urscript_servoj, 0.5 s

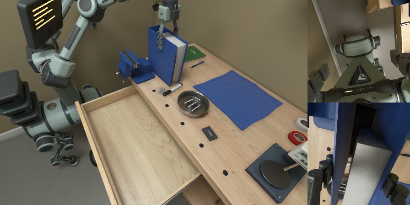R joints 138 -7 126 47 34 103 56, 603 -370 1076, 0 -8 -100, 100 3 0, 71. L joints 129 10 -68 87 -48 115 -85, 330 -45 1101, 0 0 -100, 0 -100 0, 116. Torso joints 205. Camera 172 -909 1425, 37 54 -76, 85 -53 4
servoj([2.4028, -0.1183, 2.1944, 0.8150, 0.5951, 1.7996, 0.9737]) # right
rq_move(98) # right
servoj([2.2553, 0.1747, -1.1796, 1.5252, -0.8406, 2.0097, -1.4807]) # left
rq_move(0) # left
set_torso([0.205])

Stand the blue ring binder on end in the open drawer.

servoj([2.4795, -0.1100, 2.2090, 0.7996, 0.5782, 1.8106, 0.9832]) # right
rq_move(120) # right
servoj([2.2564, 0.1769, -1.1782, 1.5294, -0.8389, 2.0086, -1.4779]) # left
